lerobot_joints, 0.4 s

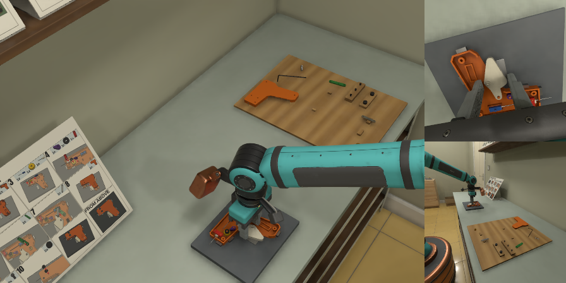R joints -37 -5 117 0 68 17, 476 316 41, -1 0 -100, -34 94 0, 40. Camera -65 717 1060, 60 -34 -73, -53 -85 -4
{"j1.pos": -37.2, "j2.pos": -4.5, "j3.pos": 117.2, "j4.pos": 0.2, "j5.pos": 67.8, "j6.pos": 17.3, "grip.pos": 37}

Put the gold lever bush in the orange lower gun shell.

{"j1.pos": -33.2, "j2.pos": -7.5, "j3.pos": 115.3, "j4.pos": 0.0, "j5.pos": 72.3, "j6.pos": 13.4, "grip.pos": 18}
